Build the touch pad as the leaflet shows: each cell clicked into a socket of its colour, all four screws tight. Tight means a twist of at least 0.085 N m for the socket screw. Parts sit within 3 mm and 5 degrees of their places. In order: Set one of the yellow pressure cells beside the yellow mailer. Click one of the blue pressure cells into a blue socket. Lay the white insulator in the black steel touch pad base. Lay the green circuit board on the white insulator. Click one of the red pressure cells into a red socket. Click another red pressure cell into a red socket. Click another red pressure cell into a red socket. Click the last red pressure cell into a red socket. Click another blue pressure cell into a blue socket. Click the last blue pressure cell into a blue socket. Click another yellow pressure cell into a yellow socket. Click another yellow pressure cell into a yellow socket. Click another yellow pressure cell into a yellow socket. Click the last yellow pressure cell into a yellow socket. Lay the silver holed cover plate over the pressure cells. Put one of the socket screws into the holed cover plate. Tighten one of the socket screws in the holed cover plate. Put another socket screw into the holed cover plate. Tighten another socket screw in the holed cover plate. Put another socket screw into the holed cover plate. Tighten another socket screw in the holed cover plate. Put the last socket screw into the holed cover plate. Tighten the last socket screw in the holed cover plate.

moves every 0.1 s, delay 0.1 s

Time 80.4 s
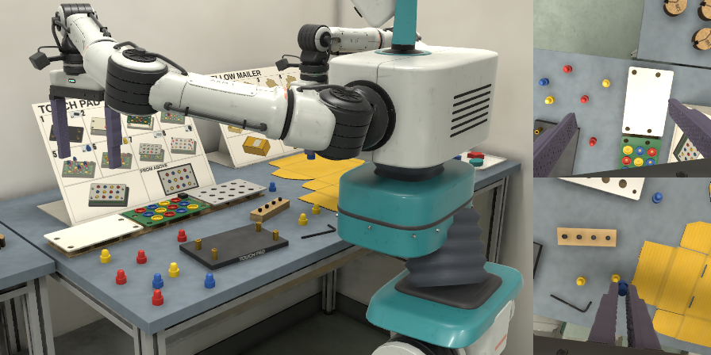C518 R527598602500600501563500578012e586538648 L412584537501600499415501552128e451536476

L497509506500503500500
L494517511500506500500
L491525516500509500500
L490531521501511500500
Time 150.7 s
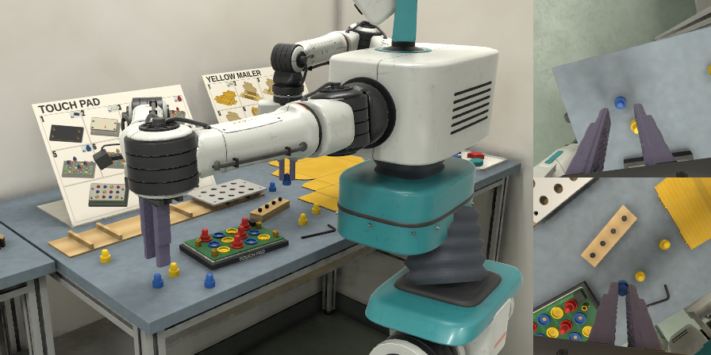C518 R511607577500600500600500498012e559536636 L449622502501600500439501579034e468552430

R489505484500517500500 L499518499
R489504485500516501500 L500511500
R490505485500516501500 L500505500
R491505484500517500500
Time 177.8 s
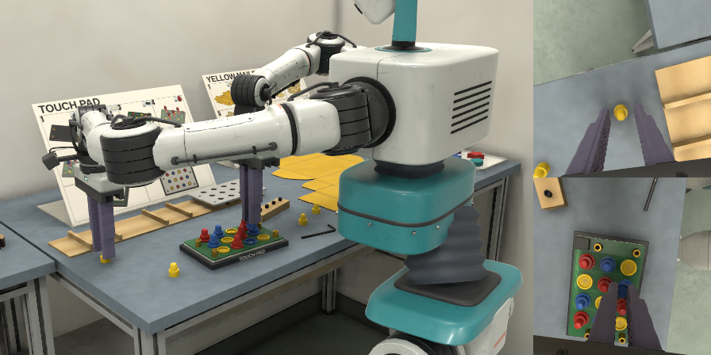C518 R492620541500600500562500421012e532540603 L418629528500600499440501580034e452559462

R500511496
R500505498
hold
hold
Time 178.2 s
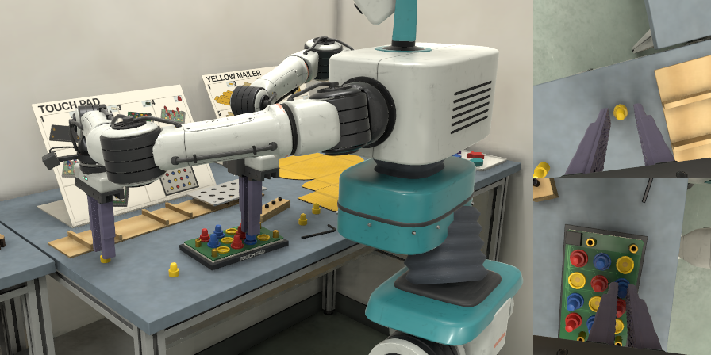C518 R491623539500600500562500421012e531542602 L418629529500600499440501580034e452559462

hold
R501501500
hold
R500502500
R500502500
R501503500
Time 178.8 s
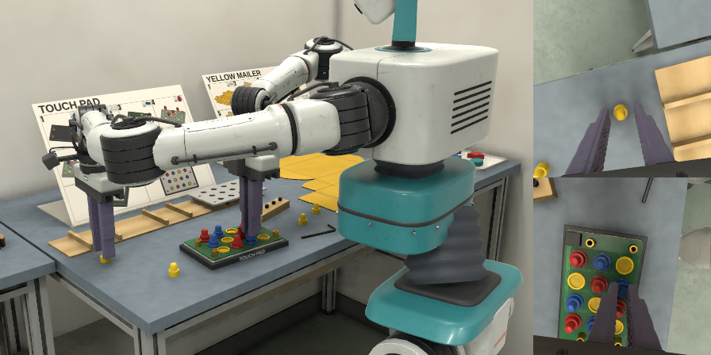C518 R492624540500600500562500421012e531542602 L418629529500600499440501580034e452559462

R501503500
R500503500
R500503500
R500504500
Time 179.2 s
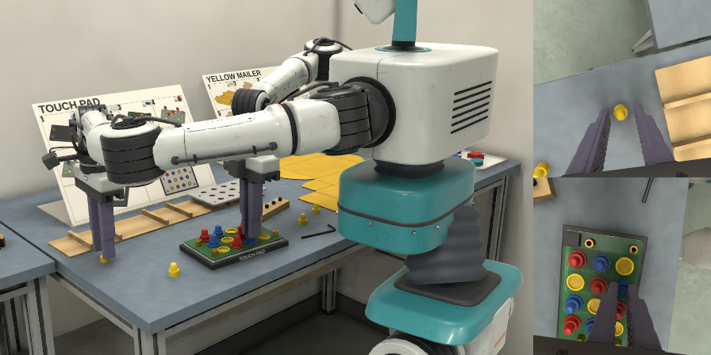C518 R492624540500600500561500421012e531543603 L418629529500600499440501580034e452559462

R501504500
R501503500
R501504499
R501505499
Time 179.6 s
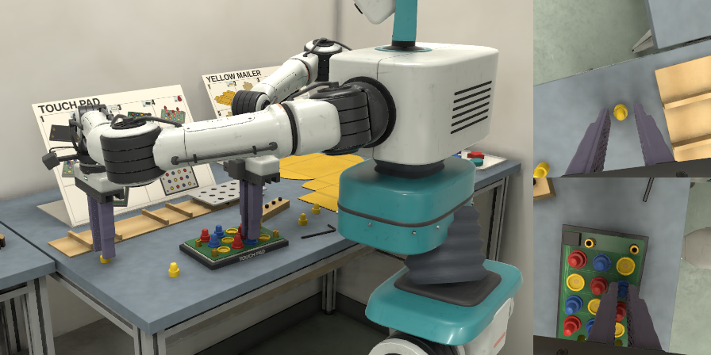C518 R492625540500600500561501421012e531543602 L418629529500600499440501580034e452559462

R501506499
R501507499
R501508499
R501509500
R500500500
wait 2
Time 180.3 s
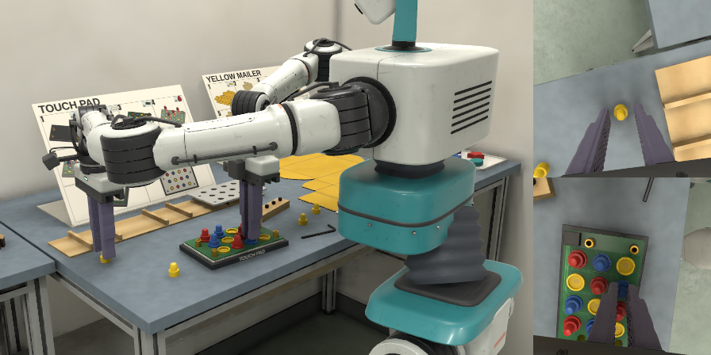C518 R492625540500600500562500421012e531543602 L418629528501600499440501580034e452559462

hold
hold
hold
R501500499 L500500500500500500466
hold
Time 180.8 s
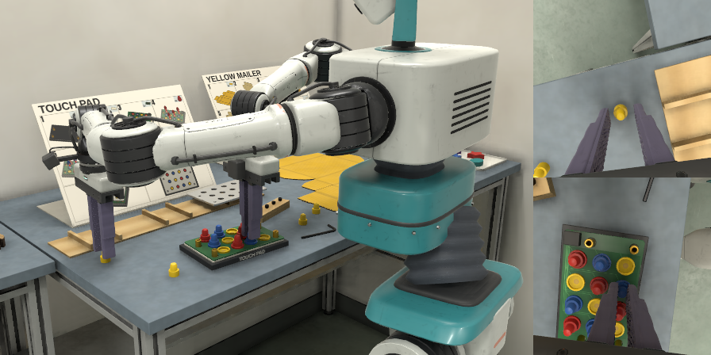C518 R492625540500600500562500421012e531543602 L418629529500600499440501580034e452559462

hold
hold
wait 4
R501500499500500499515
R501500499500500499511
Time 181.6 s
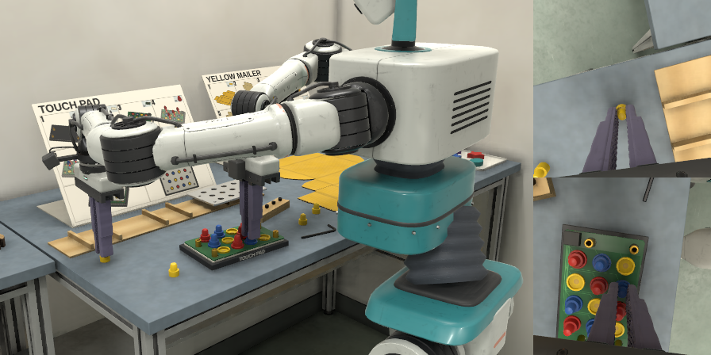C518 R492625539500600500562500421012e531543602 L418629529500600499440501580012e452559462

hold
hold
hold
hold
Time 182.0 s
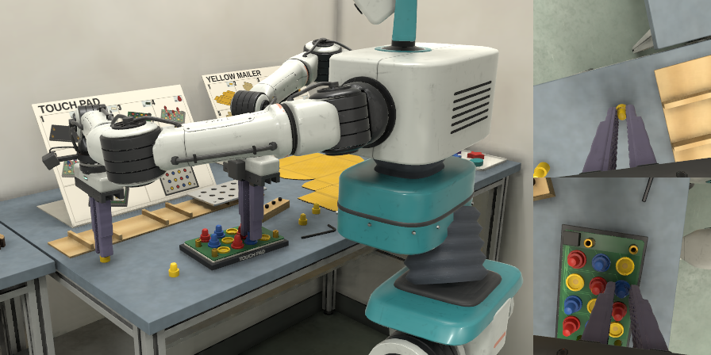C518 R492625539500600500562500421023e531543602 L418629529500600499440501580012e452559462

hold
hold
R500497500
R500492501500500500503
R502485504
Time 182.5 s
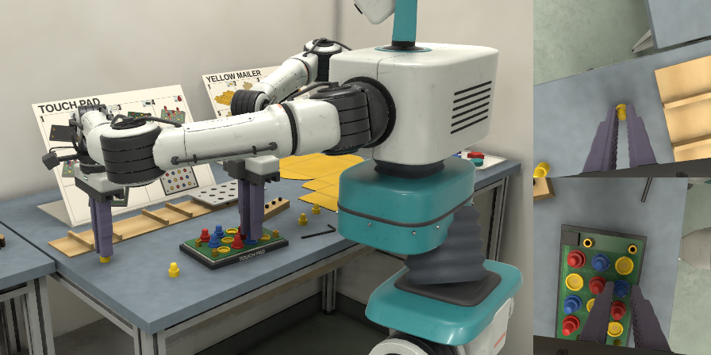C518 R492624539501600500562500421023e531543602 L418629529500600499440501580012e452559462

R505481508500500500511
R511484515 L500496500
R518490523 L500491500
R522495528500500500500 L502482500
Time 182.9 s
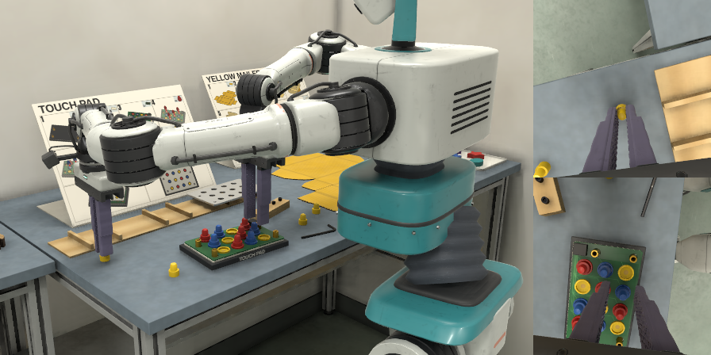C518 R495617544500600500562500421034e534539606 L418628528500600499440501580012e452559462

R523498530 L504474500
R523500530 L511472500
R523501530 L520476499
R522502530 L528484499
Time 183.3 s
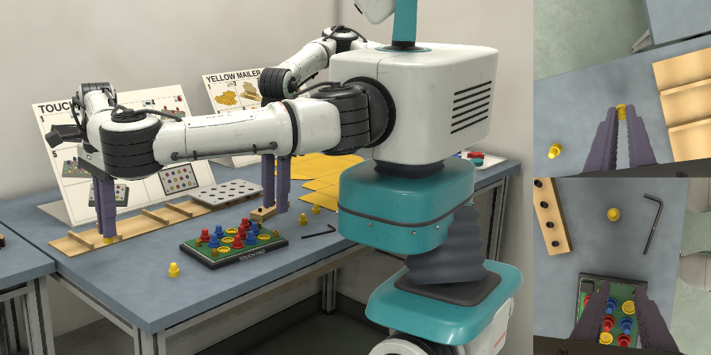C518 R507617559499600500562500421034e545537623 L422616528500600500440500580012e452555459

R522502529 L535492500
R522503529 L538497501
R521504529 L539499501
R518511526 L540501501
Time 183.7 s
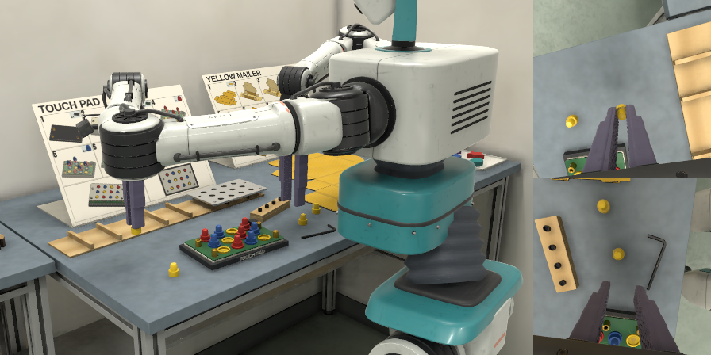C518 R516618572500600500562500421034e557537635 L439614529500600499440500580012e453555456

R514519520 L539501501e501498496
R509524512 L538500500
R505525506 L538500500
R501519502 L537500500
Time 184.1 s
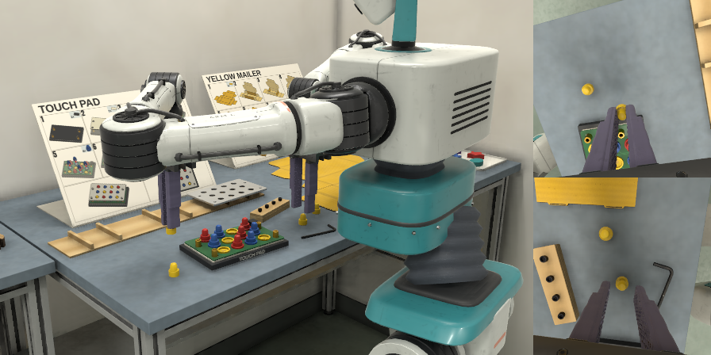C518 R521626578500600500562500421034e562541639 L454614529500600499440500580012e454554454

R500512501 L537500501
L537502501
R500501500 L534506501
L526513501
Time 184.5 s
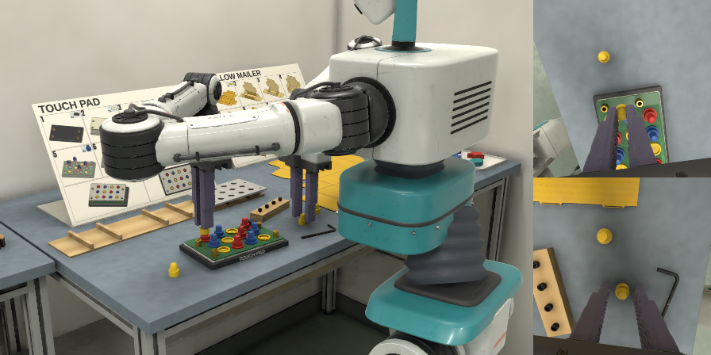C518 R521631578500600500562500421034e562544639 L470614529500600499440500580012e453555456

L518519501
L511516500
L506510500
R500500500 L503505500
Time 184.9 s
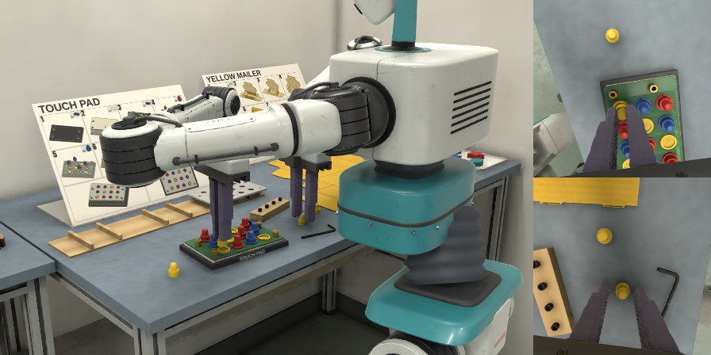C518 R521631578500600500562500421034e562544639 L477621529500600499440501580012e452558459

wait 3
L499500500
hold
L500501500
L500502500
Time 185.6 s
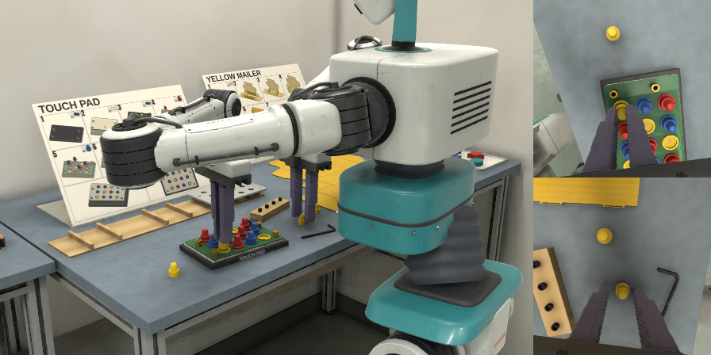C518 R521631578500600500562500421034e562544639 L477622529500600499440501580012e452559459

L500503500
hold
L499502500
L499502500
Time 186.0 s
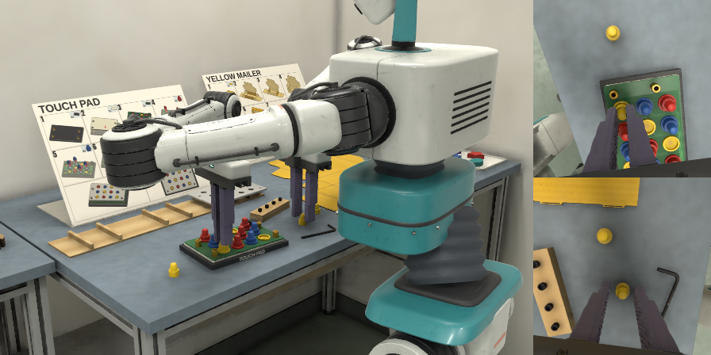C518 R521631578500600500562500421034e562544639 L477623529501600499440501580012e453559459

L500503500
L500503500
L500503500
L500504500
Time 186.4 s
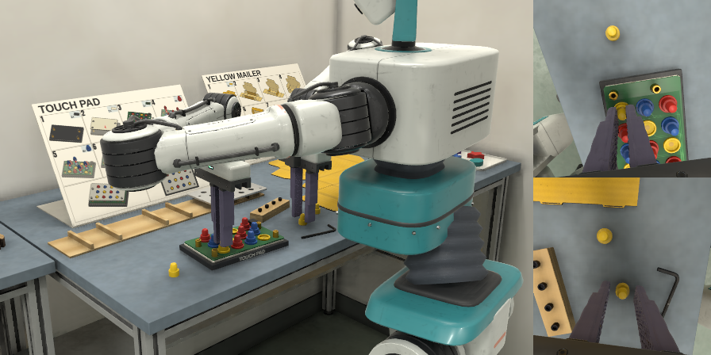C518 R521630578500600500562500421034e562544639 L477624529500600499440501580012e453559459

L500505500
L500506500
L500507500
L500508500
L499500500
hold
L500501500
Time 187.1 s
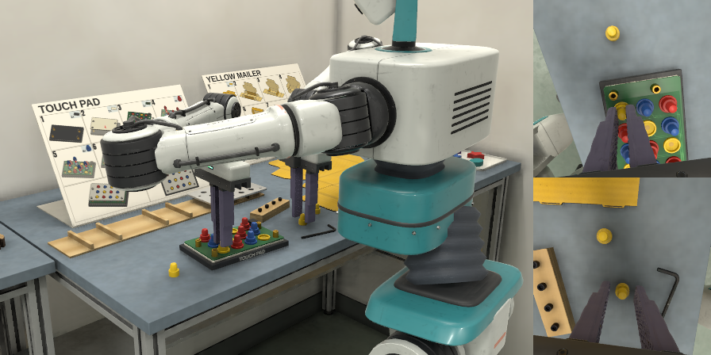C518 R521631578500600500562500421034e562544639 L477624529501600499440501580012e453559459

hold
hold
hold
R500500500500500500466
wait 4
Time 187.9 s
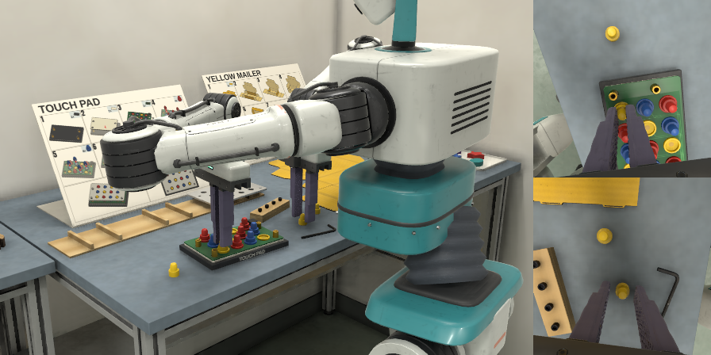C518 R521631578500600500562500421034e562544639 L477624529500600499440501580012e453559459

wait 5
L501500500500500500515
L501500500500500500511
hold
hold
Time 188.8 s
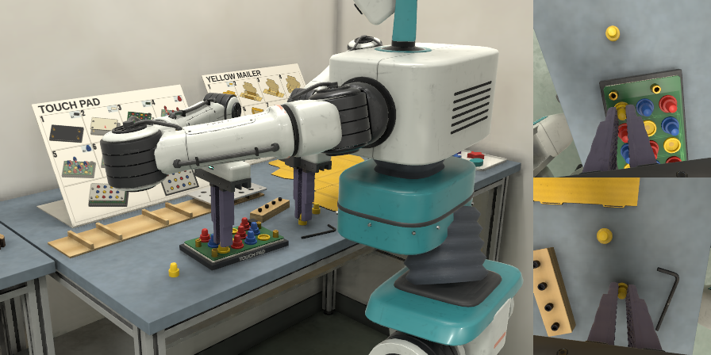C518 R521631578500600500562500421012e562544639 L477624529500600499439501580012e453560459

hold
hold
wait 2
L499497500
L499492499500500500503
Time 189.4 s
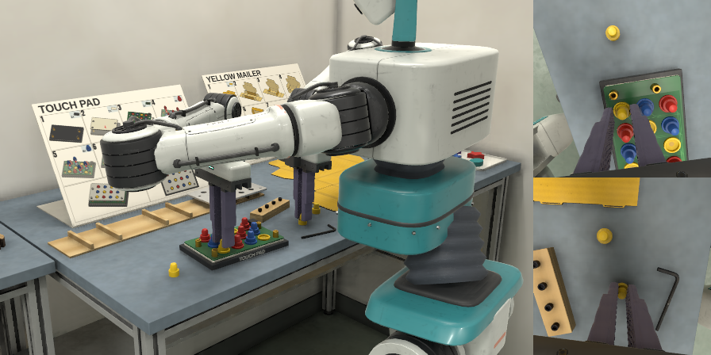C518 R521631578500600500562500421012e562544639 L477624529500600499440501580023e453560459

R500496500 L497486498
R500491499 L494483496500500500511
R500483498 L486486491
R498476497 L478490485
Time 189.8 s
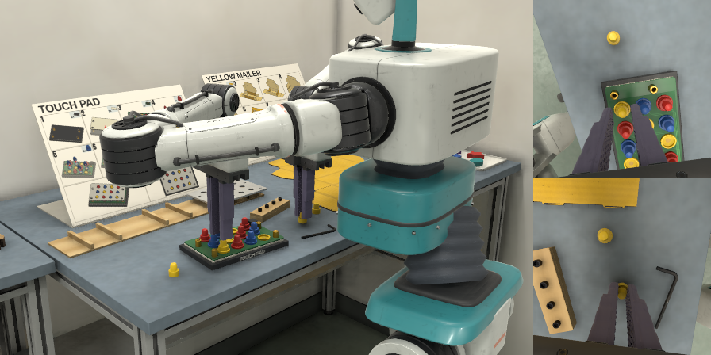C518 R521629578500600500562500421012e562543639 L476618528500600500440501580034e453557458

R494473492 L474495481
R490474486 L473499480500499500500
R486482479 L473503479
R483491473 L474506480
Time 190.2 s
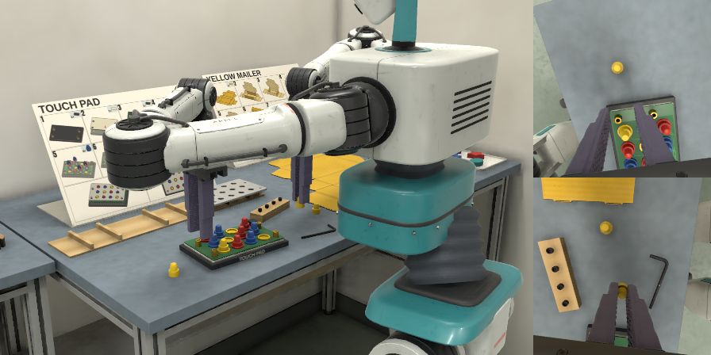C518 R518618574500600500562500421012e560538637 L465616521501600500439501579034e457555447

R481497470 L477514483
R480499469 L483521487
R479500469 L491524491
R479500469 L496523496500500500500
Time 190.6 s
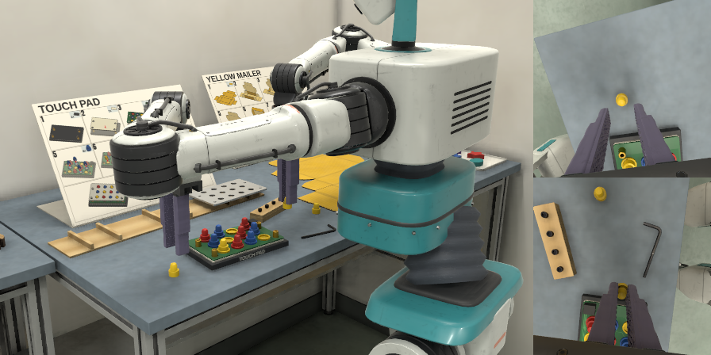C518 R509615560501600501562500421012e545537623 L455623513501600499439501579034e462556438

R480503470 L499518499
R482506472 L500511500
R486513480 L500505500
R490518488
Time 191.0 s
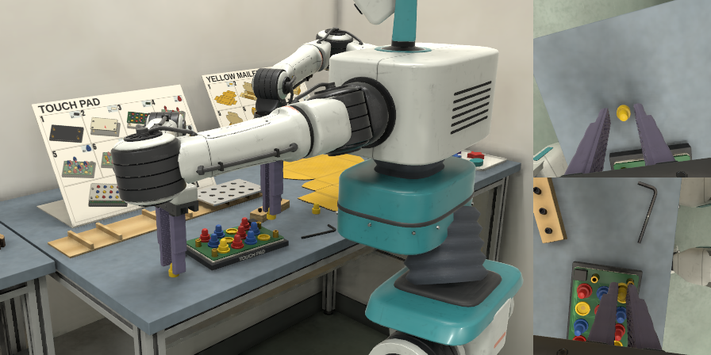C518 R501617548501600501562500421012e536539612 L454629512501600499439501579034e462557438

R494516493 L500500501
R498510496
R499505498
hold
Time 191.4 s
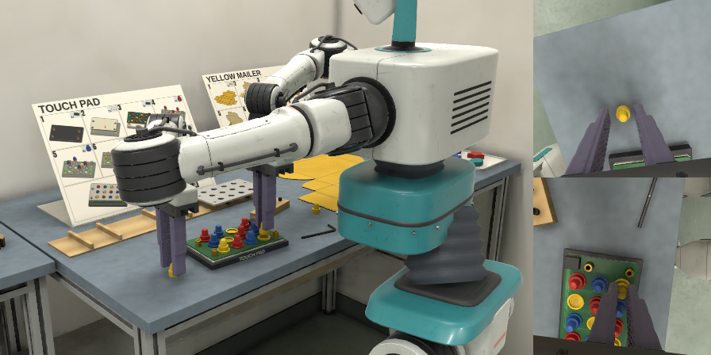C518 R499623545500600500562500421012e535542610 L454630512501600499439501579034e462557438

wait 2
R501500500
hold
R501501501
R501502501
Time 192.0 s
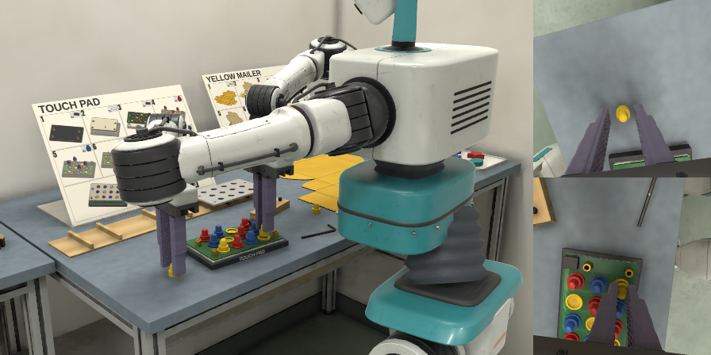C518 R499623545500600500562500421012e535542610 L454630512501600499439501579034e462557438

R501502501
R500502501
R500503500
R500503500
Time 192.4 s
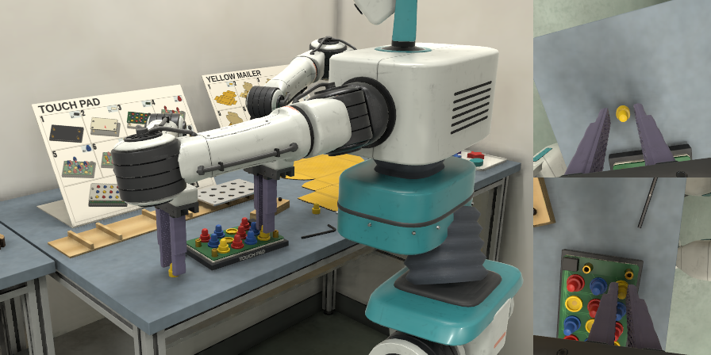C518 R499624545500600500562500421012e535543610 L454630512501600499439501579034e462557438

R500503500e500497499
R500504501
R501504501
R501503500
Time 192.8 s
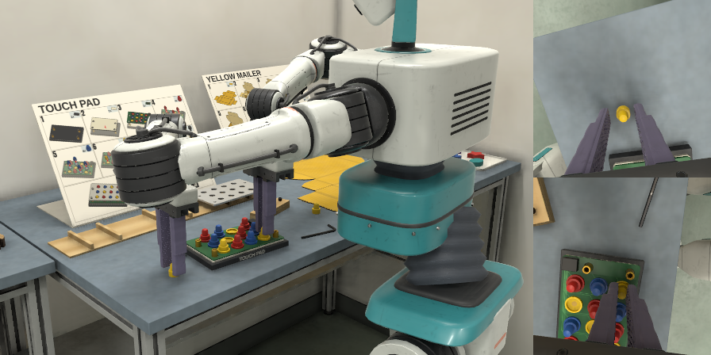C518 R499625545500600500562500421012e535542610 L454630512501600499439501579034e462558438

R502504501
hold
R502505500
R502506500
R502507500
hold
R502508500
hold
R500500500500500500500
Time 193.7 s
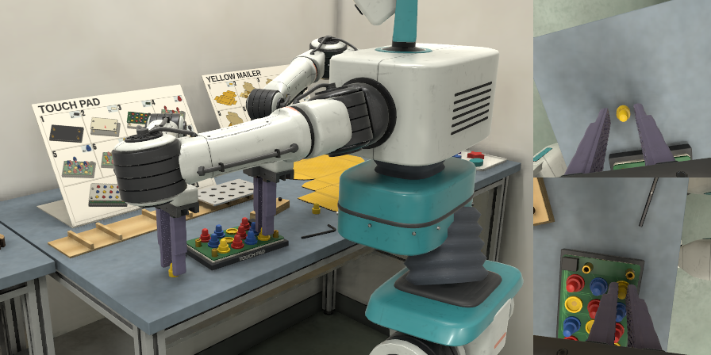C518 R499625545499600500561501421012e535542610 L454630512501600499439501579034e462558438

R501500500
hold
hold
hold
hold
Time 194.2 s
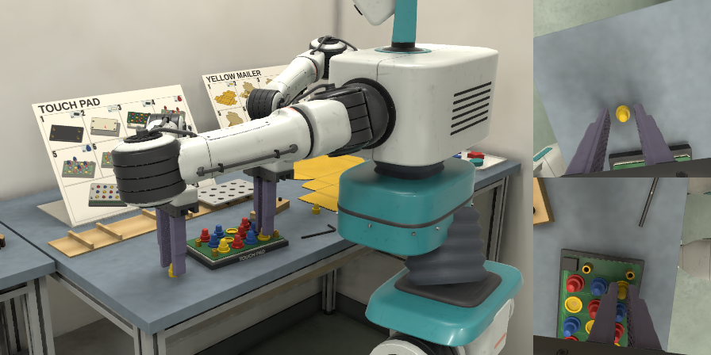C518 R499625545499600500561501421012e535542610 L454630512501600499439501579034e462558438

L500500500500500500466
R502500500500500499500
hold
hold
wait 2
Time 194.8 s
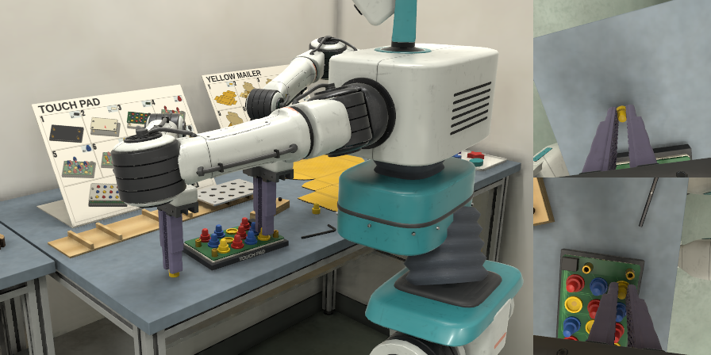C518 R499625545500600500561500421012e535542610 L454630512501600499439501579012e462558438

hold
hold
R500500500500500500500
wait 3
R500500500500500500514
R500500500500500500511
hold
hold
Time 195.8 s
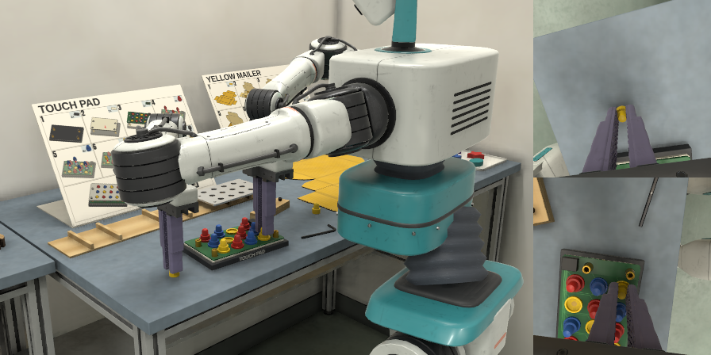C518 R499625545500600500561500421021e535542610 L454630512501600499439501579012e462558438

hold
hold
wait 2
R501496500
R502492500501500500503
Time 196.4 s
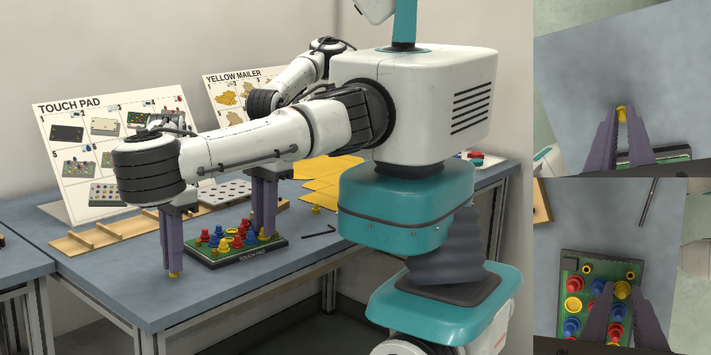C518 R499625545500600500561500421023e535542610 L454630512501600499439501579012e462558438

R504485503
R506480509500500500511
R510483519 L501496500
R515489526 L501491500
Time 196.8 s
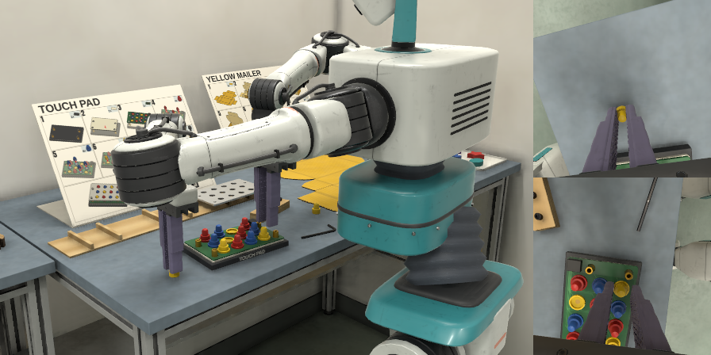C518 R501618548500600500561500421034e538538614 L454629512501600499439501579012e462558438

R518495531 L501484501
R520500534 L502478502
R521502534 L505474507
R520502533 L509474513
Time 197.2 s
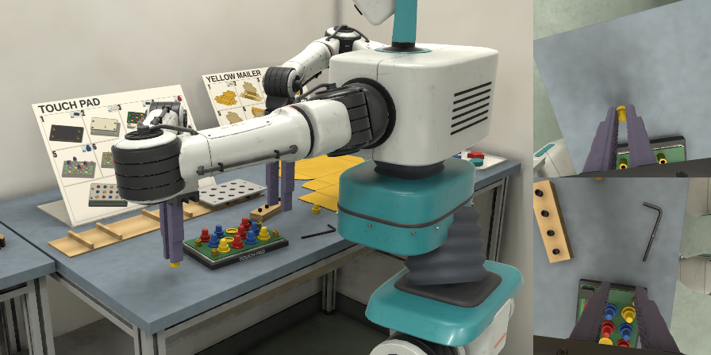C518 R508616560499600500561500421034e546537624 L455623513501600500439501579012e462556438

R520501533 L515482519
R520500533 L519490523
R520500533 L521495526
R521501533501500499500 L521497527
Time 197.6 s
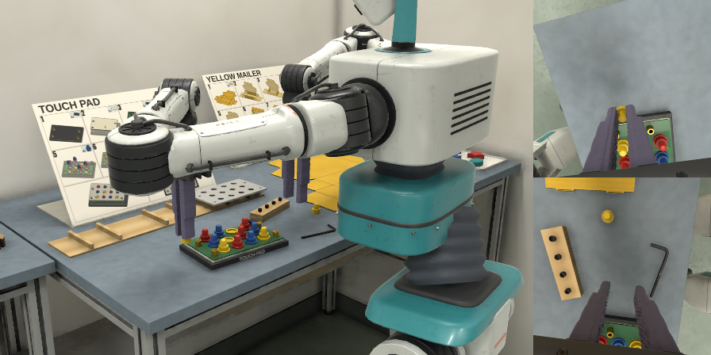C518 R518617576499600500561500421034e563537639 L462614522501600499439501579012e456557450

R520501532 L522499528
R519503531e534500515 L522501528e490501534
R517510528 L521504525
R514518524 L520506522
